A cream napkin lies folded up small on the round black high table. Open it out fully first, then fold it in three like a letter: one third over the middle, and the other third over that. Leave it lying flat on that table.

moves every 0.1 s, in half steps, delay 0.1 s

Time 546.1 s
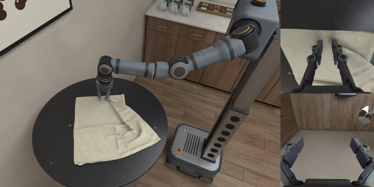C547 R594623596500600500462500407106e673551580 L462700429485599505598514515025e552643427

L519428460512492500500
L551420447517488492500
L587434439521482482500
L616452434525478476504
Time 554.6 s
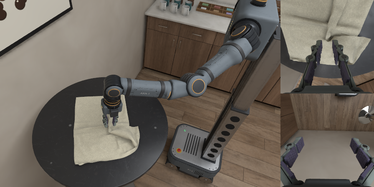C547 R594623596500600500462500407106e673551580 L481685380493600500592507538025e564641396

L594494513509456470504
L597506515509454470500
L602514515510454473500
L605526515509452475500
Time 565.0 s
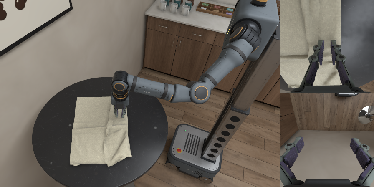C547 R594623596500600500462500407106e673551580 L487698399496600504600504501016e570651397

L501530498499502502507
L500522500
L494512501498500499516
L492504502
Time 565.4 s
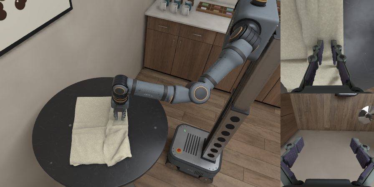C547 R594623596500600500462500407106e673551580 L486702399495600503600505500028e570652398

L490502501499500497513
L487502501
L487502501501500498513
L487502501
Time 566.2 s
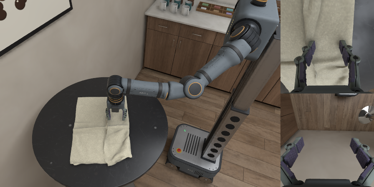C547 R594623596500600500462500407106e673551580 L482703399498600504600502500065e564650404

L487504501499500497512
L487504501
L487506501498500499513
L487506501
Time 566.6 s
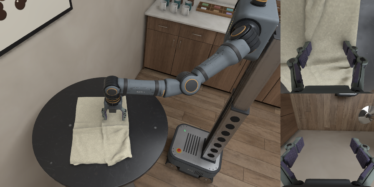C547 R594623596500600500462500407106e673551580 L480704399500600504600500500082e561648408

L490506501
L493502500
L497502501500500500500
hold
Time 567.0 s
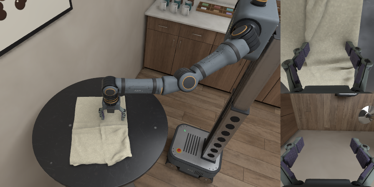C547 R594623596500600500462500407106e673551580 L478704399500600503600500500087e559646410

hold
hold
L502502501500500500497
L502502501500500500508
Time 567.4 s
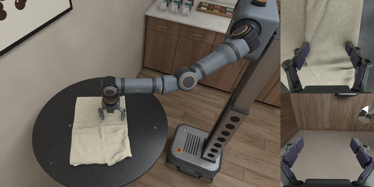C547 R594623596500600500462500407106e673551580 L478704399500600503600500500087e558645410

hold
L503502499500500500510
hold
L503500499500500500493
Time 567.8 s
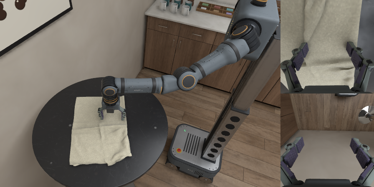C547 R594623596500600500462500407106e673551580 L478705399500600503600500500096e558645410

L504496500500500500490
hold
hold
L506502502500500500497
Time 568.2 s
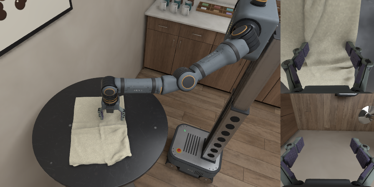C547 R594623596500600500462500407106e673551580 L477704399500600503600500500086e558645410

L504502500
L504500500500500500490
L505482503501502498500
L507464512500504500490
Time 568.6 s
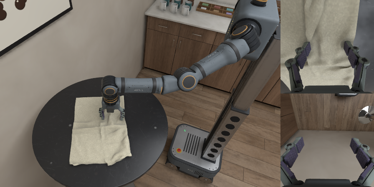C547 R594623596500600500462500407106e673551580 L478704399500600503600500500077e559646410

L513458532499510502490
L522460555498516503490
L531470574497522505469
L536478585497526505460
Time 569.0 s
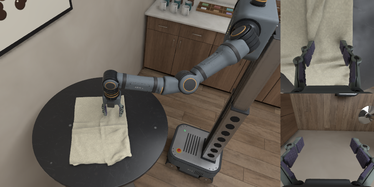C547 R594623596500600500462500407106e673551580 L479698405498600502600502493053e562650408

L537484590498528506462
L535488589500528504500
L528492568501520503500
L516494541
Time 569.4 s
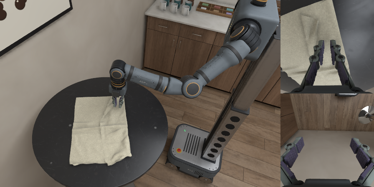C547 R594623596500600500462500407106e673551580 L484696418495600501598505480015e566656409

hold
L506498506500502500500
hold
hold
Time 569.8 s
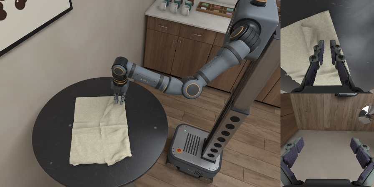C547 R594623596500600500462500407106e673551580 L485696420495600501597505478015e567657409

hold
L503510507
L504524509
L504534509
L501536506500500500508
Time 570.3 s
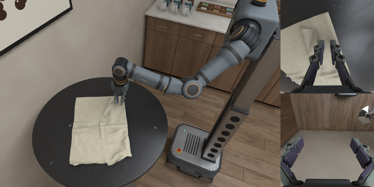C547 R594623596500600500462500407106e673551580 L485699421495600501597505478015e567658410

L498524503
L495514504500500500517
L491504504501500498500
L491502504499500497511
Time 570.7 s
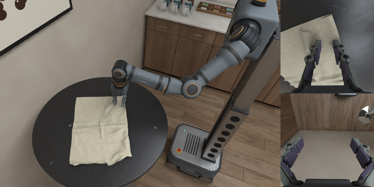C547 R594623596500600500462500407106e673551580 L484702422496600501597504478032e567658412

L489504502
L488504504499500497513
L486504503
L486504503498500499513
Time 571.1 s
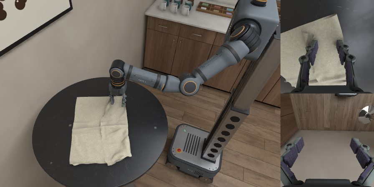C547 R594623596500600500462500407106e673551580 L482702423497600501597503478050e565657414

L486504503498500499500
L486504503499500497512
L486504503
L487504501499500497512
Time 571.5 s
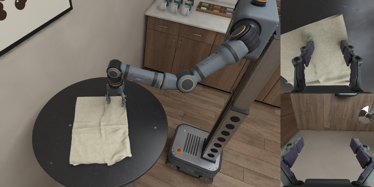C547 R594623596500600500462500407106e673551580 L480703423499600500597501477068e561655418

L489504502
L489506502500500500513
L490506505
L488506504500500500513
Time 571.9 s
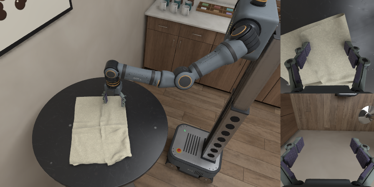C547 R594623596500600500462500407106e673551580 L478704423500600500597500478086e559653420

L488506504
L489506502
L493506503
hold
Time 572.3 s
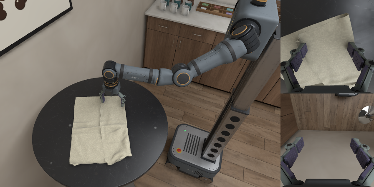C547 R594623596500600500462500407106e673551580 L475705424500600500597500478095e557650423

L502502501
hold
hold
L503476495500504500496
L506454490500510500492
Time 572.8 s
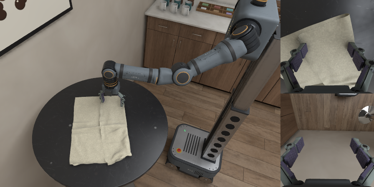C547 R594623596500600500462500407106e673551580 L475705424500600500597500478095e557650423

L511446476500522500500
L517456463500534500496
L520470454500544500500
L522482447500548500500
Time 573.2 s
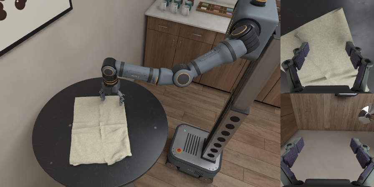C547 R594623596500600500462500407106e673551580 L476699422500600500595500469088e557650420

L520488446500550500497
L520492446500550500500
L522494447500550500495
L522492447500550500495
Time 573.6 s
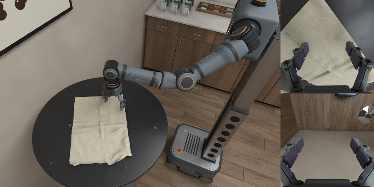C547 R594623596500600500462500407106e673551580 L479697413500600500582500443084e560650413

L522492447500550500500
L522492447500550500500
L522492447500550500500
L522494447500550500496
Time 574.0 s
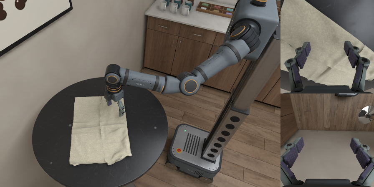C547 R594623596500600500462500407106e673551580 L482697405500600500565500424081e563650406

L520492446500550500500
L522492447500550500497
L522492447500550500500
L523492446498550499500
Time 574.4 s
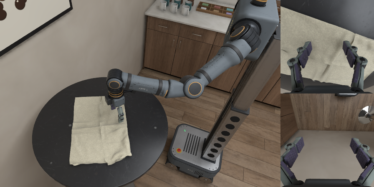C547 R594623596500600500462500407106e673551580 L484696398500600500546500411074e565649402

L522492447498550499500
L520492451500548500500
L517494463500536500500
L511496479500522500497
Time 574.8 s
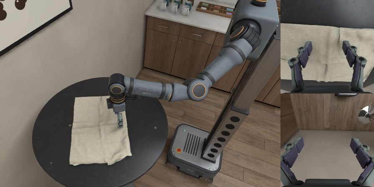C547 R594623596500600500462500407106e673551580 L487695389500600500518500402074e568647396

hold
L504496498500502500497
L504496500500500500500
hold
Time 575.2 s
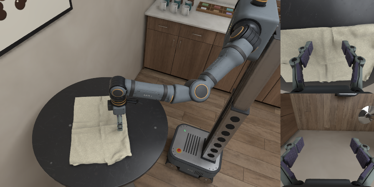C547 R594623596500600500462500407106e673551580 L487695387500600500512500401071e568647395

hold
hold
L512520500
L521542501500498500500
L523554501
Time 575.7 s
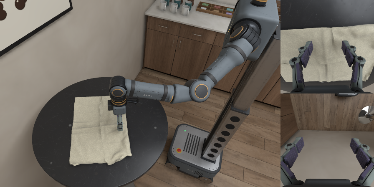C547 R594623596500600500462500407106e673551580 L488696387500600500512500401071e569647394

L519550500500498500510
L512536500
L506522502500500500519
L504514500
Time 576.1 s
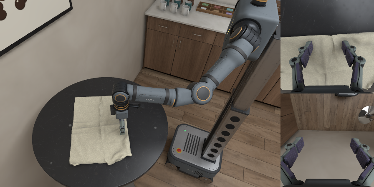C547 R594623596500600500462500407106e673551580 L490703387500600500513500401078e572650394

L503510502500500500515
L503510502
L503508502
L508506505
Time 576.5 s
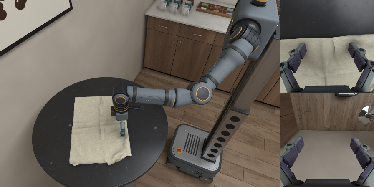C547 R594623596500600500462500407106e673551580 L490705388500600500513500401098e571650394

L515502510
L524502518500502500500
L532502525
L539502532500504500500
